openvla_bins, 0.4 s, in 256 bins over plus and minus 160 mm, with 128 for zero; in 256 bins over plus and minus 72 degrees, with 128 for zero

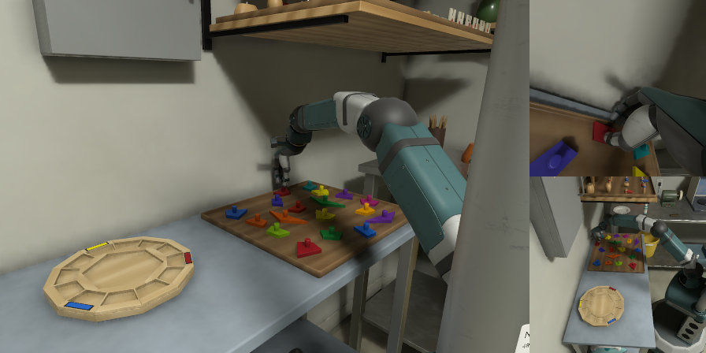R 57 14 1090, -1 96 28, -30 -27 92, 24, tips 15 27 124, 24 66 125, 7 66 125. Base. Camera 367, 1 -96 -28

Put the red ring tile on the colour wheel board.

128 139 132 128 128 128 63 128 128 128 128 128 128 128 128 128 128 128 128
